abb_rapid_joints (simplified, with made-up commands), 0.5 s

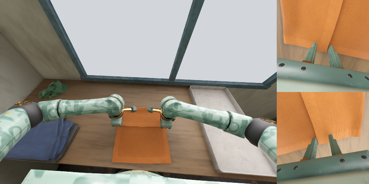R joints 53 33 -81 107 79 -102 15, 390 -124 820, 9 0 -100, 100 -1 9, 32. L joints 59 34 -88 107 80 -97 15, 387 122 821, 9 0 -100, -100 1 -9, 32. Torso joints 370. Base. Head 3 50. Camera 132 4 1402, 64 3 -77, 5 -100 0
T_ROB_R: MoveAbsJ [53.3,33.2,-81.2,107.0,78.7,-101.7,14.9], v10, fine, tool0;
T_ROB_R: g_MoveTo 32.1;
T_ROB_L: MoveAbsJ [58.8,33.7,-88.1,107.5,79.6,-96.7,15.4], v10, fine, tool0;
T_ROB_L: g_MoveTo 32.0;
Set_torso [369.8];
Set_base [0.0,0.0,0.0];
Set_head [2.9,49.9];

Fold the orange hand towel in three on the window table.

T_ROB_R: MoveAbsJ [51.9,32.9,-81.9,106.7,76.8,-100.7,15.0], v30, fine, tool0;
T_ROB_L: MoveAbsJ [57.4,33.7,-88.5,106.5,77.6,-95.2,14.4], v30, fine, tool0;
Set_base [0.2,0.0,0.0];
